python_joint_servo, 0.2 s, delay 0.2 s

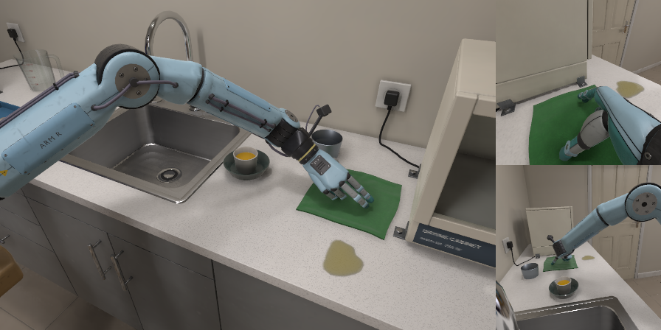R joints 28 60 -10 68 114 -44 -18, 838 -639 26, 44 -49 -75, -69 -73 7, 96, tips 15 -12 123, 24 106 124, 7 106 125, -10 40 66, -21 39 60. Torso joints 631. Camera 120 -733 600, 71 39 -59, 46 -89 -3
arm.servo_j([0.490, 1.044, -0.168, 1.184, 1.987, -0.772, -0.309])
arm.gripper.move(0.096)
arm.move_thumb(0.015, -0.012, 0.123)
arm.move_index(0.024, 0.106, 0.124)
arm.move_middle(0.007, 0.106, 0.125)
arm.move_ring(-0.010, 0.040, 0.066)
arm.move_little(-0.021, 0.039, 0.060)
torso.move(0.631)

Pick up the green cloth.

arm.servo_j([0.490, 1.051, -0.169, 1.181, 1.985, -0.770, -0.303])
arm.move_ring(-0.010, 0.041, 0.066)
